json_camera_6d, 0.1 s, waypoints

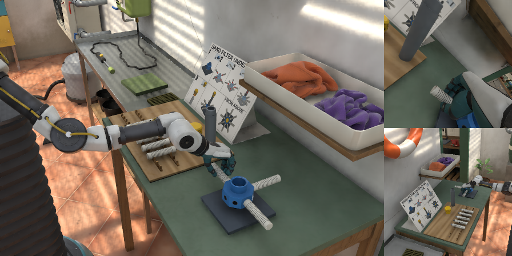R 90 140 1223, 17 84 51, 86 -38 34, 18, tips 16 29 124, 21 62 125, 5 62 126, -12 61 121, -28 57 110. Base. Camera 832, -1 -85 -53
{"arm": {"position": [0.090, 0.140, 1.223], "rotation": [-0.484, -0.381, 0.788, 0.858, -0.383, 0.342], "gripper": 0.018, "thumb": [0.016, 0.029, 0.124], "index": [0.021, 0.062, 0.125], "middle": [0.005, 0.062, 0.126], "ring": [-0.012, 0.061, 0.121], "little": [-0.028, 0.057, 0.110]}, "base": [0.000, 0.000, 0.000]}

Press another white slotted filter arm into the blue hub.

{"arm": {"position": [0.089, 0.139, 1.223], "rotation": [-0.491, -0.377, 0.786, 0.854, -0.386, 0.349], "gripper": 0.023, "thumb": [0.016, 0.025, 0.124], "index": [0.021, 0.065, 0.126], "middle": [0.005, 0.065, 0.126], "ring": [-0.012, 0.064, 0.121], "little": [-0.028, 0.060, 0.110]}, "base": [0.000, 0.000, 0.000]}
